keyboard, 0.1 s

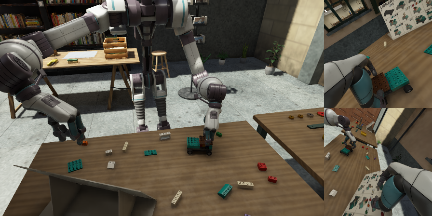R -303 405 483, 0 100 0, 96 0 -26, 26, tips 22 26 153, 22 90 155, 9 54 92. L 225 653 765, -8 100 1, 10 0 100, 33, tips 24 -21 140, 24 -93 140, 9 -56 78. Base. Camera 723, 0 52 86, 100 1 0

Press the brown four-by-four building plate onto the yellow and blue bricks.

R> x1 L> f1 x15
